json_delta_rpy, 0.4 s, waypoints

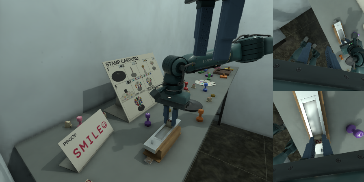R 590 -9 73, 0 0 -100, 95 -32 0, 19. L 521 190 350, 0 0 -100, 50 -86 0, 40. Base. Camera 553 446 374, 32 -87 -37, -94 -34 -2

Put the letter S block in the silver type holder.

{"right": {"position": {"x": -0.4, "y": -0.3, "z": -0.4}, "rotation": {"roll": 0.1, "pitch": 0.1, "yaw": -0.2}, "grip": 0.27}, "left": {"position": {"x": 0.0, "y": 0.2, "z": -0.3}, "rotation": {"roll": 0.0, "pitch": 0.0, "yaw": -0.5}}}
